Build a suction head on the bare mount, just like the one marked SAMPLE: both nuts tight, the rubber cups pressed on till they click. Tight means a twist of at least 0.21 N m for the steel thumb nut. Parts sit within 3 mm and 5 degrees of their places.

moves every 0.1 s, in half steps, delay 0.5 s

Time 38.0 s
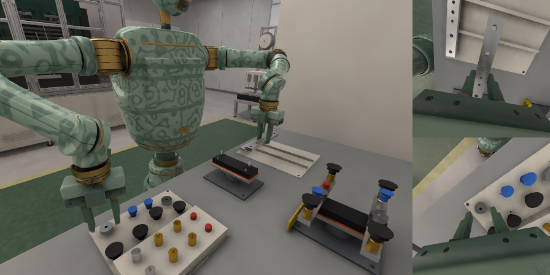C523 R444593336500600500591500541041e381506351 L556576420501600501572500431026e580504486

L453492410
L461502423
L471510443
L485510469
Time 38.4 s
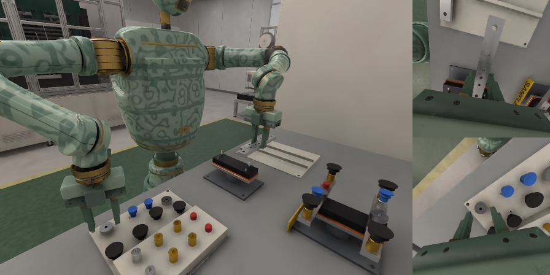C523 R444593336500600500591500541041e381506351 L545572399501600501572500431026e571502466

hold
L502500501
hold
hold
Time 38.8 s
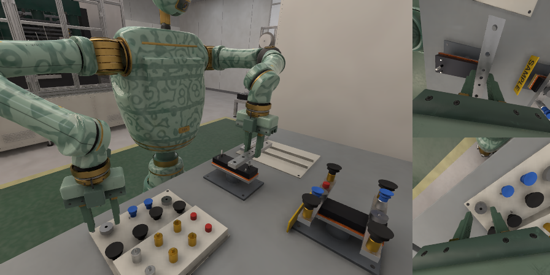C523 R444593336500600500591500541041e381506351 L536572383501600501572500431026e559504451

L499500502
L499502504499500497500
L499504504
L499506502
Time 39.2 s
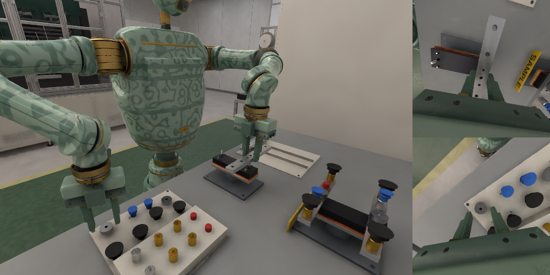C523 R444593336500600500591500541041e381506351 L536572381501600500572499431026e558505450

L500508500
L498512499
L497516501
L499522502
L500524500
